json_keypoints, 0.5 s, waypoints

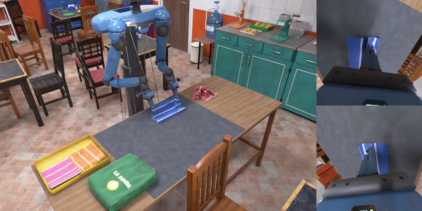R 338 -134 897, 49 -2 -87, -87 4 -49, 3. L 354 122 891, 50 -3 -87, 86 -5 50, 3. Base. Camera 1600 -1104 1981, -64 52 -56, 65 76 -3
{"right": {"points": [278.3, -131.5, 1001.1, 347.3, -134.8, 902.4, 327.8, -133.9, 891.2]}, "left": {"points": [294.5, 125.8, 995.4, 364.3, 121.6, 897.2, 344.3, 122.8, 885.6]}, "base": [0.0, 0.0, 0.000]}

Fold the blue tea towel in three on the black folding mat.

{"right": {"points": [266.5, -131.0, 976.5, 335.2, -134.2, 877.5, 316.3, -133.3, 866.8]}, "left": {"points": [283.6, 125.8, 973.1, 351.9, 121.6, 874.0, 334.6, 122.6, 864.1]}, "base": [0.0, -0.2, 0.000]}
